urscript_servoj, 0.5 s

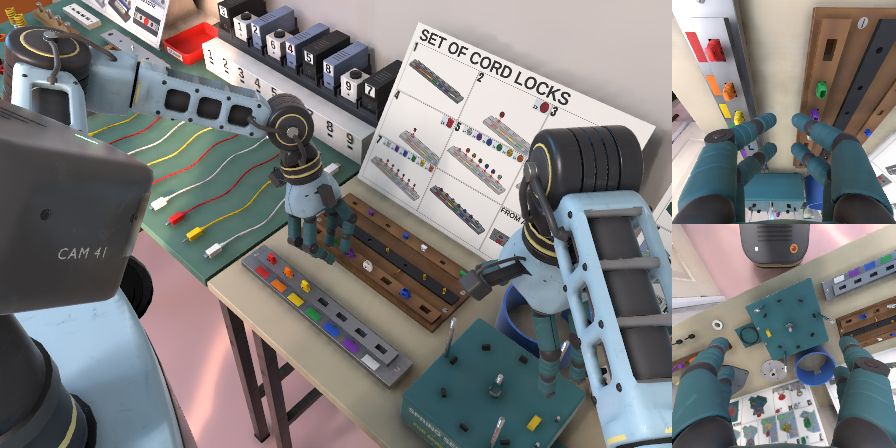R joints 89 1 -73 72 -96 106 161, 472 56 249, 0 0 -100, 0 100 0, 112, tips 19 -66 131, 19 66 131, -19 66 131, -19 -66 131. L joints 49 94 -72 109 -76 56 29, 385 390 63, 12 -32 -94, 93 37 -1, 15, tips 18 15 131, 19 -16 131, -19 -16 131, -19 16 131. Torso joints 680. Base. Camera 158 -196 791, 26 63 -73, 92 -40 -2
servoj([1.5523, 0.0155, -1.2777, 1.2636, -1.6815, 1.8432, 2.8015]) # right
rq_move(0) # right
set_thumb([0.019, -0.066, 0.131]) # right
set_index([0.019, 0.066, 0.131]) # right
set_middle([-0.019, 0.066, 0.131]) # right
set_ring([-0.019, -0.066, 0.131]) # right
servoj([0.8584, 1.6487, -1.2625, 1.9096, -1.3278, 0.9812, 0.5108]) # left
rq_move(221) # left
set_thumb([0.018, 0.015, 0.131]) # left
set_index([0.019, -0.016, 0.131]) # left
set_middle([-0.019, -0.016, 0.131]) # left
set_ring([-0.019, 0.016, 0.131]) # left
set_torso([0.680])
set_base([0.000, 0.000, 0.0000])

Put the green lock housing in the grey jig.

servoj([1.5519, 0.0171, -1.2773, 1.2669, -1.6807, 1.8439, 2.8033]) # right
servoj([0.8655, 1.5366, -1.2383, 1.6964, -1.3029, 1.0414, 0.4036]) # left
rq_move(220) # left
set_thumb([0.018, 0.016, 0.131]) # left
set_middle([-0.019, -0.015, 0.131]) # left
set_base([0.000, 0.000, -0.0001])
